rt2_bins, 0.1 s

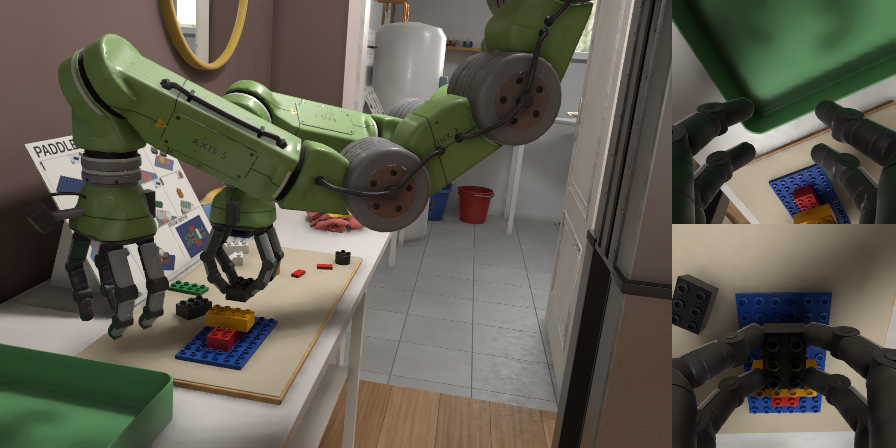R 468 126 86, 0 0 -100, -100 1 0, 25, tips 18 -20 146, 18 21 146, -18 20 145, -18 -21 145. L 522 389 136, 0 0 -100, 88 -48 0, 42, tips 18 29 147, 18 -29 147, -18 -29 146, -18 29 147. Base. Camera 167 985 433, 18 -95 -26, -98 -20 6

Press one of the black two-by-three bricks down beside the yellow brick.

0 128 128 123 128 128 129 234 128 128 128 128 128 128 128 128 128 128 128 128 128 128 128 128 128 128 170 128 128 128 128 128 128 128 128 128 128 128 128 128 128 128
